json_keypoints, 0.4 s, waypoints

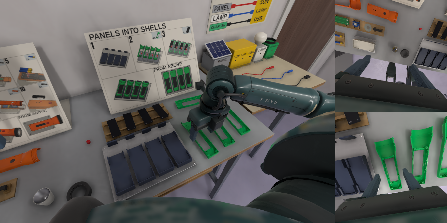R 338 -277 49, 7 1 -100, 4 -100 -1, 62. L 368 213 244, 0 0 -100, 0 -100 0, 110. Base. Head -26 46. Camera 101 -36 476, 63 -31 -72, -44 -90 0
{"right": {"points": [329.4, -277.7, 168.2, 336.4, -235.8, 48.7, 340.0, -317.7, 48.3]}, "left": {"points": [367.6, 213.3, 364.2, 367.8, 147.8, 244.5, 367.8, 277.8, 244.0]}, "base": [0.0, 0.0, 0.000], "head": [-0.459, 0.798]}

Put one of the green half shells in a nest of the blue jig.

{"right": {"points": [330.0, -278.0, 164.3, 337.0, -236.1, 44.8, 340.5, -318.0, 44.4]}, "left": {"points": [367.4, 216.4, 364.2, 367.4, 151.4, 244.3, 367.3, 281.4, 244.2]}, "base": [-0.2, 0.0, 0.000], "head": [-0.460, 0.798]}
